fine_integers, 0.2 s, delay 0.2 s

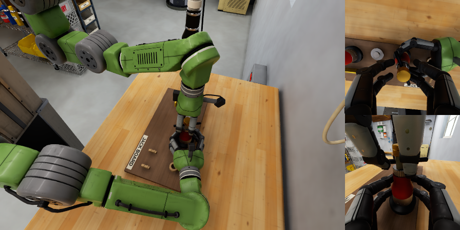R 509 42 65, -12 98 -19, 99 12 1, 24, tips 18 -20 146, 18 20 145, -18 28 145, -18 -28 145. L 508 41 126, 0 0 -100, -12 -99 0, 38, tips 19 30 147, 18 -24 145, -18 -29 147, -18 21 144. Base. Camera 488 -290 589, -5 61 -79, 99 11 2
50911,4152,6451,-12479,-14125,-10375,2376,1846,-1992,14588,1842,1985,14519,-1842,2801,14529,-1842,-2849,14543,50824,4112,12553,-31353,1878,-24,3772,1860,2972,14682,1842,-2400,14464,-1842,-2880,14672,-1842,2135,14383,0,0,0

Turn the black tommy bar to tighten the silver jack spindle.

50926,4105,6367,-12376,-14067,-10400,889,1838,212,13519,1942,-928,13207,-1742,-413,13324,-1742,634,13152,50844,4115,12485,-31351,1899,20,4975,1860,3261,14674,1842,-3300,14618,-1842,-3309,14625,-1842,3212,14606,1,-14,0
